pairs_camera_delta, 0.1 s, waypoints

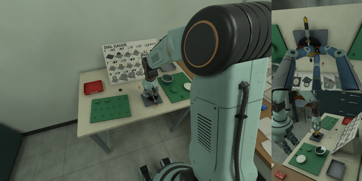R 91 21 716, 7 60 79, -96 -18 22, 18, tips 0 -17 147, 15 8 147, -15 8 147. Base. Head -17 50. Camera 649, 0 -64 -77

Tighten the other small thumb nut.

position x=+0 y=+3 z=+3 rotation rx=-3.6 ry=-33.2 rz=-43.9 grip=-1 thumb thumb_x=+0 thumb_y=+0 thumb_z=+0 index index_x=+0 index_y=+0 index_z=-1 middle middle_x=+0 middle_y=+0 middle_z=-1 | base forward=+0 left=+0 turn_left=+0.0 | head pan=+0.0 tilt=-0.3
